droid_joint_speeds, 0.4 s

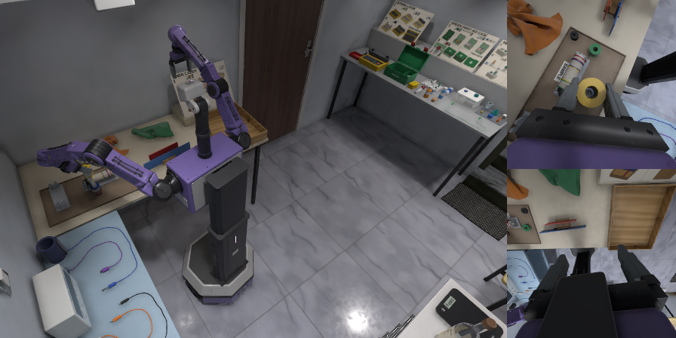R joints 147 4 14 31 59 -161 75, 535 -242 525, 0 0 -100, 0 -100 0, 94. L joints 143 25 -20 74 55 -94 86, 536 405 216, 7 -57 -82, -99 -12 0, 46. Torso joints 731. Base. Camera -757 579 1372, 44 -51 -73, -71 -70 6

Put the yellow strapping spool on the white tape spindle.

[-0.01, 0.00, 0.00, -0.03, 0.05, -0.05, 0.05, 0.00, -0.08, -0.03, -0.04, 0.05, 0.06, 0.09, -0.14, 0.62, -0.002, 0.000, 0.000, 0.000]
